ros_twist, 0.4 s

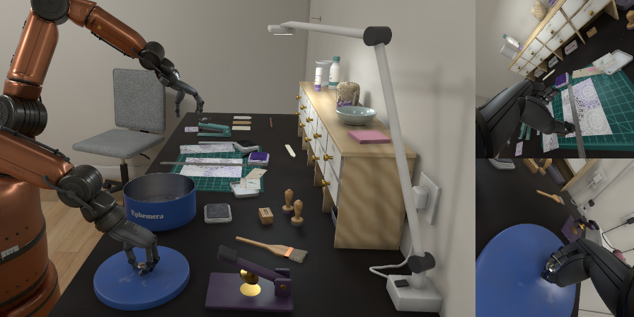R 595 229 781, 0 0 -100, 73 68 0, 13, tips 13 23 105, 18 49 106, 3 48 106, -10 43 103. L 206 636 972, 0 0 -100, -31 -95 0, 59, tips 13 -4 105, 18 -75 106, 3 -75 105, -11 -75 103. Camera 1243 -95 1291, -69 63 -35, 67 74 1

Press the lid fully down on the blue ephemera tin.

right_twist: {linear: {x: 0.000, y: 0.000, z: 0.010}, angular: {x: 0.00, y: 0.00, z: 0.00}}
right_gripper: {position: 0.000}
right_thumb: {thumb_x: 0.005, thumb_y: 0.026, thumb_z: -0.011}
right_index: {index_x: -0.002, index_y: -0.017, index_z: -0.008}
right_middle: {middle_x: 0.000, middle_y: -0.007, middle_z: -0.005}
right_ring: {ring_x: 0.000, ring_y: 0.000, ring_z: 0.000}
left_twist: {linear: {x: 0.000, y: 0.000, z: 0.000}, angular: {x: 0.00, y: 0.00, z: 0.00}}
left_gripper: {position: 0.059}
left_thumb: {thumb_x: 0.000, thumb_y: 0.000, thumb_z: 0.000}
left_index: {index_x: 0.000, index_y: 0.000, index_z: 0.000}
left_middle: {middle_x: 0.000, middle_y: 0.000, middle_z: 0.000}
left_ring: {ring_x: 0.000, ring_y: 0.000, ring_z: 0.000}
